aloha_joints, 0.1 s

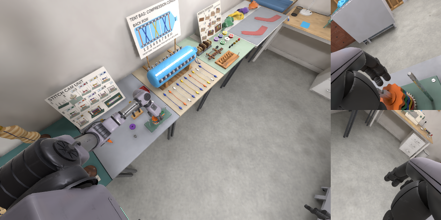R joints -8 58 125 41 -69 32, 455 -425 329, 0 0 -100, 100 0 0, 96, tips 15 -12 123, 26 105 124, 5 106 125, -16 106 122, -40 102 103. L joints 6 29 83 65 -83 -79, 417 365 87, -1 0 -100, -28 96 0, 54, tips 15 -12 124, 24 -81 126, 5 -81 126, -11 -40 66, -27 -37 59. Torso joints 802. Base. Head 45 62. Camera 205 45 916, 33 33 -88, 71 -71 0
[0.098, 0.499, 1.455, 1.131, -1.441, -1.384, 0.56, 0.015, -0.012, 0.124, 0.024, -0.081, 0.126, 0.005, -0.081, 0.126, -0.011, -0.040, 0.066, -0.027, -0.037, 0.059, -0.135, 1.021, 2.181, 0.708, -1.198, 0.552, 1.00, 0.015, -0.012, 0.123, 0.026, 0.105, 0.124, 0.005, 0.106, 0.125, -0.016, 0.106, 0.122, -0.040, 0.102, 0.103, 0.802, 0.000, 0.000, 0.000, 0.786, 1.083]

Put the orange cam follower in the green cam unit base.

[0.076, 0.547, 1.556, 1.171, -1.467, -1.304, 0.56, 0.015, -0.012, 0.124, 0.024, -0.081, 0.126, 0.005, -0.081, 0.126, -0.011, -0.040, 0.066, -0.027, -0.037, 0.059, -0.134, 1.019, 2.181, 0.707, -1.200, 0.551, 1.00, 0.015, -0.012, 0.123, 0.026, 0.105, 0.124, 0.005, 0.106, 0.125, -0.016, 0.106, 0.122, -0.040, 0.102, 0.103, 0.802, 0.000, 0.000, 0.000, 0.788, 1.080]
